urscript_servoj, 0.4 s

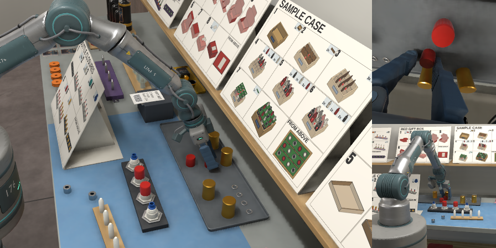R joints -11 55 79 -4 23 7, 766 139 26, 38 5 -93, -13 99 0, 38. Torso joints 167. Base. Camera 713 -993 881, -2 84 -54, 100 4 2
servoj([-0.1948, 0.9627, 1.3818, -0.0625, 0.4054, 0.1168])
rq_move(148)
set_torso([0.167])
set_base([0.000, 0.000, 0.0000])

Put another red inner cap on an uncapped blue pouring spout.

servoj([-0.1955, 0.9641, 1.3799, -0.0641, 0.4069, 0.1187])
rq_move(255)
